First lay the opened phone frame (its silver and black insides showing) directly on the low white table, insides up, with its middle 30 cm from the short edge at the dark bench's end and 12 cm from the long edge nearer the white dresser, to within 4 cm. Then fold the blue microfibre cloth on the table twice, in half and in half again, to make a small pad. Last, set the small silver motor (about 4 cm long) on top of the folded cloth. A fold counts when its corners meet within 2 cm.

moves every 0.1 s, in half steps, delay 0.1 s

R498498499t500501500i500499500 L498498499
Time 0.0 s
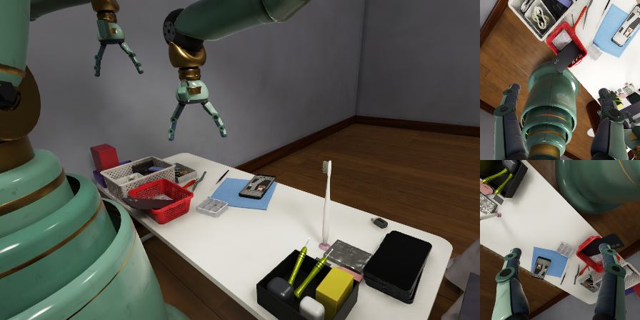C521 R480536368500600500400500500083t500451596i500549597e525477327 L433507407500600500600500500083t500550596i500451597e370470400

R503500509500502500500t500506502i500491503 L497498498
R513504528500506500500t500522504i500466503 L492498497
R523510553500510500500t500508502i500488503 L482498498
R532514573500512500500t500520501i500469498 L474498500
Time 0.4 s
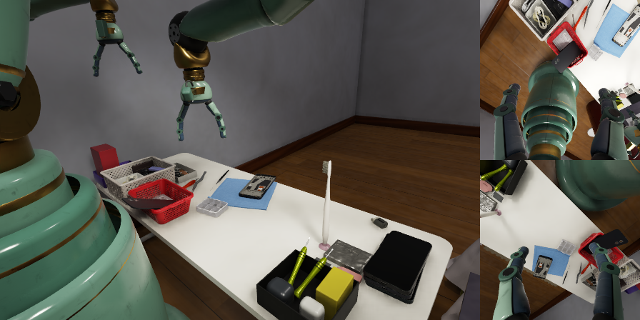C521 R482537372500600500400500503058t500463600i500532601e525478328 L432506407500600500600500500083t500550596i500451597e370470400

R536514588500514500500t500488497i500518496 L465500499
R540516593501516498500 L459500497
R540516593501516498500t500485496 L453498499
R540516593500516500500 L449498498
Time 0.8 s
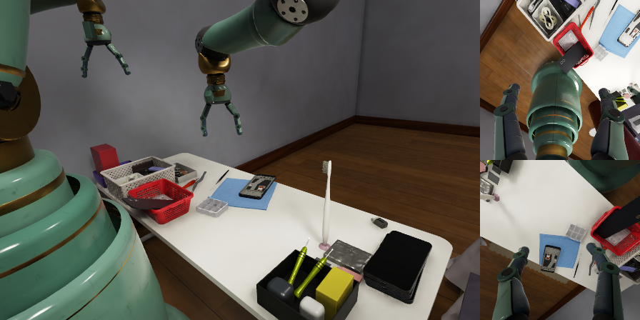C521 R491541393500600500401500516076t500455597i500542598e520487338 L423507407500600500600500500083t500550596i500451597e361469398

R539516594500516500500 L444498498
R539516594503516499500 L444498498
R541516595503518499500 L449498498
R542516594500518500500 L452498497
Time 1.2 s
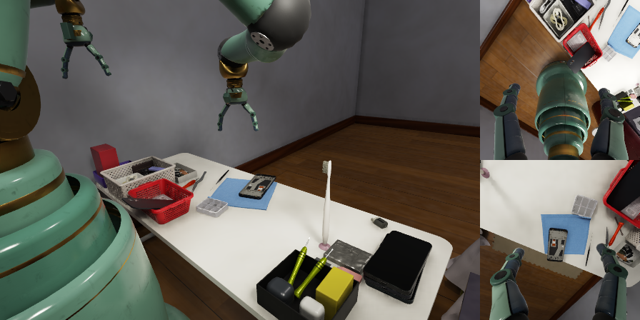C521 R500545414500600500404500528081t500454596i500546597e513493353 L411506407500600500600500500083t500550596i500451597e350468394

R540516590500516500500 L456500498
R539516587501516498500 L463500498
R533514571501514498500 L473498497
R522508550500508500500 L482498498
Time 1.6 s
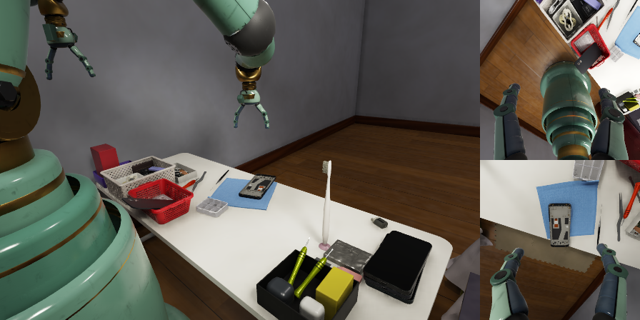C521 R509549433500600500408500539082t500454596i500546597e504492371 L404506407500600500600500500083t500550596i500451597e343467390

R513504528500504500500 L491498499
hold
R501498498501502498500
hold
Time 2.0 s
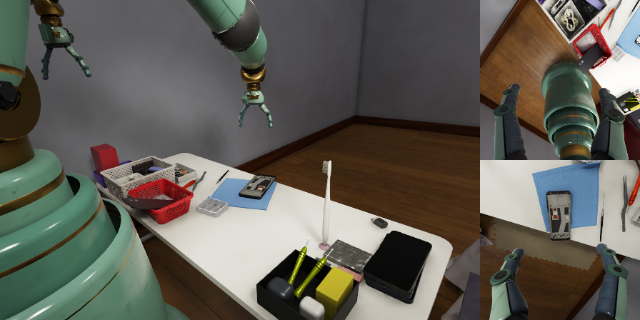C521 R510550437500600500409500540082t500454596i500546597e501490376 L403506407500600500600500500083t500550596i500451597e342467390

hold
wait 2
R498494496 L498498496
hold
R498496496
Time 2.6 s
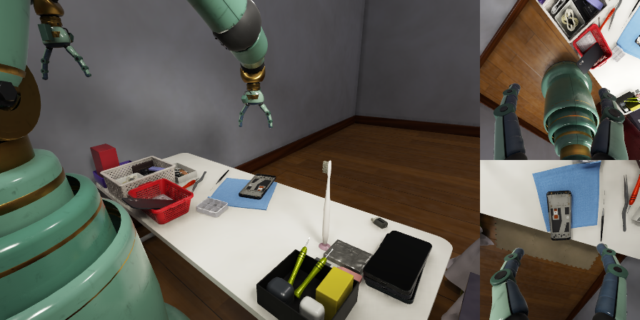C521 R510549436500600500409500541082t500454596i500546597e501490376 L402506407500600500600500500083t500550596i500451597e342467389

hold
hold
R499500497
R499506497e494510506 L499508497e502514501
R499520497e495526504 L499522497e502532501
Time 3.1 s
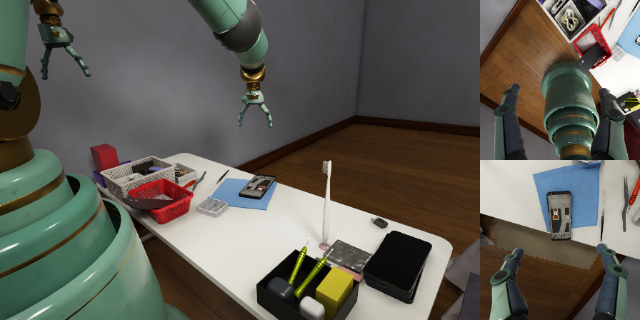C521 R510550436500600500409500541082t500454596i500546597e501491375 L402507407500600500600500500083t500550596i500451597e342468389

R499534497498500499500e500540504 L500534500e502548504
R499544497e500548504 L500544500e501556506
R499552497e497550505 L498552499e501560503
R499548497e500548504 L499548497500500500500e501556503
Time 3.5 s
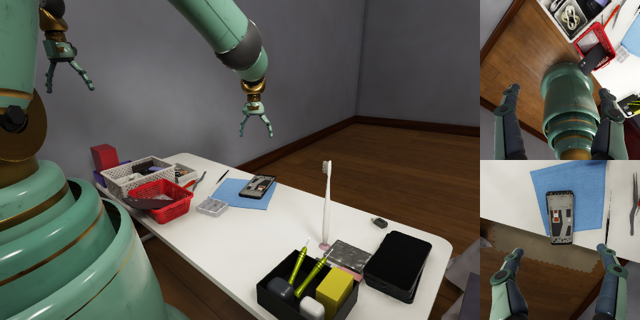C521 R510560436500600499409501541082t500454596i500546597e501501375 L402517407500600500600500500083t500550596i500451597e342480390

R499544497e502546504 L499544497e501552506
R499540497e503546502 L498542499e501552506
R498536499e503546502 L498538499e500550507
R498538499e503546502 L499538497e500550507
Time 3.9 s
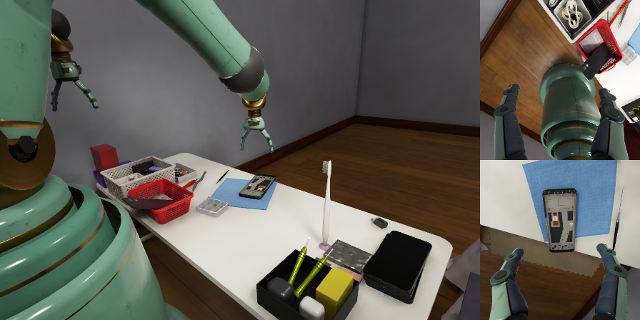C521 R510570436500600499409501541082t500454596i500546597e502511375 L402526407500600499600500500083t500550596i500451597e342491391

R499538497e503546502 L501540498e502550508
R499536497e503544502 L500538500e500548507
R498536499e503542502 L498536499e500548507
R498536499e505542503 L499536497e500548507
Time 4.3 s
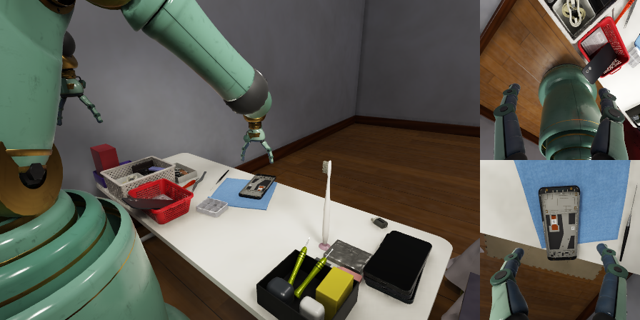C521 R510578436500600499409501541082t500454596i500546597e504521375 L402535407500600499600500500083t500550596i500451597e342501392

R499534497e505544503 L499536497e500550507
R498530499e506542502 L498534499e502548508
R500522500e509540501 L498526499e502546511
R500510500502500501500e506524502 Le502530508
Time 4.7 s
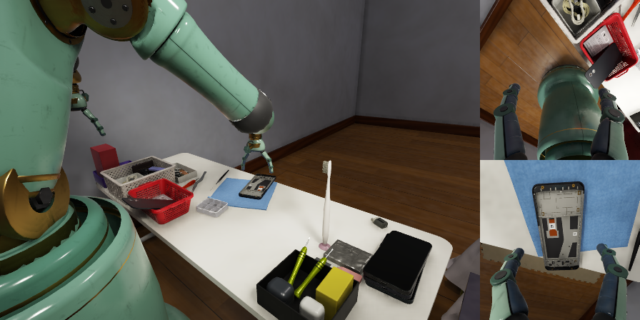C521 R510585436500600499409501541082t500454596i500546597e506530374 L402542407500600499600500500083t500550596i500451597e342512394

R500500500
hold
hold
hold
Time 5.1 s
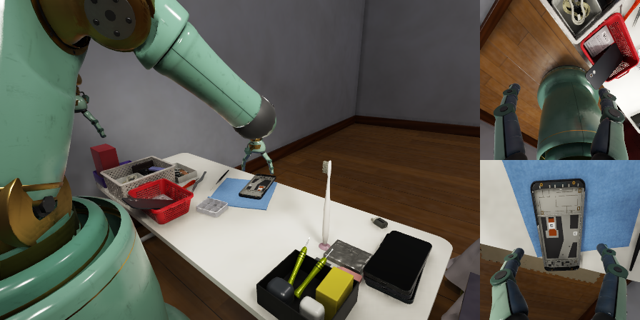C521 R510585436500600500409500541082t500454596i500546597e506531374 L402542407500600500600500500083t500550596i500451597e342513394

E558478
hold
hold
hold
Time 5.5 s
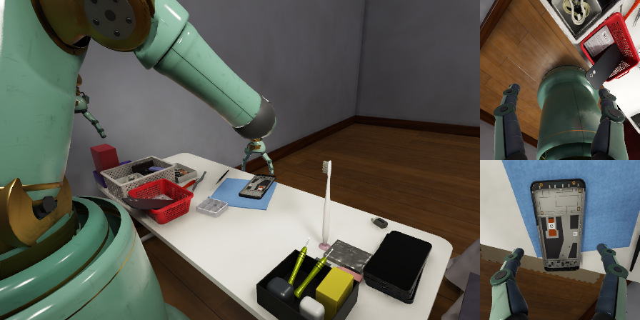C521 R510585436500600500409500541082t500454596i500546597e506531374 L402543407500600499600500500083t500550596i500451597e342513394

hold
hold
hold
Re507492504
R499498499e518478507
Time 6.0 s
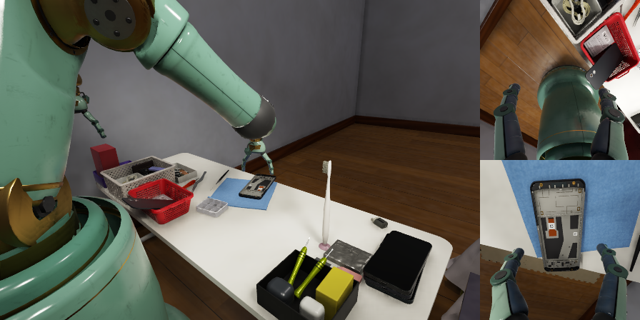C521 R510585436500600500409500541082t500454596i500546597e507530374 L402543407500600499600500500083t500550596i500451597e342513395

Re524468510
Re521466512
Re520466514
Re516466515
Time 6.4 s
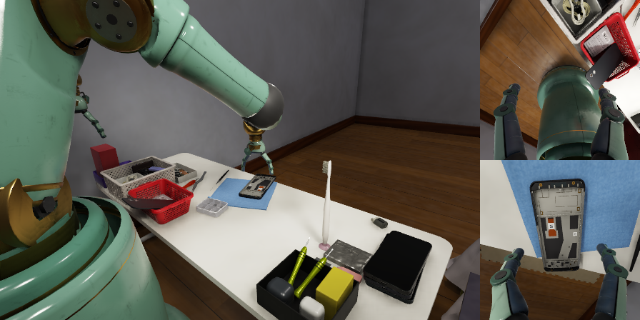C521 R510585436500600500409500541082t500454596i500546597e512523376 L402543407500600499600500500083t500550596i500451597e342513395

Re513468515
Re510468518
Re507470518
Re504470518
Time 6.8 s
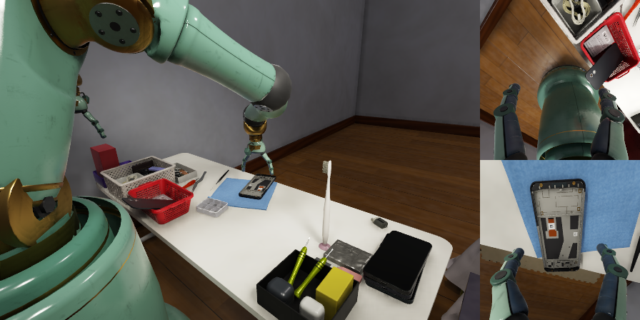C521 R510585436500600500409500541082t500454596i500546597e515515379 L402543407500600499600500500083t500550596i500451597e342513395

Re503472520
Re500472520
Re497472520
Re496476518
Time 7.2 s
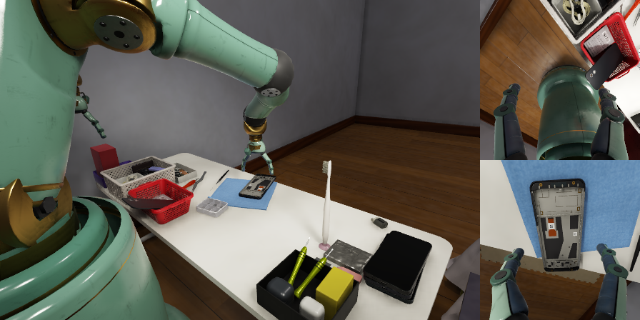C521 R510585436500600500409500541082t500454596i500546597e516511381 L402543407500600499600500500083t500550596i500451597e342513395

hold
hold
hold
R500512500
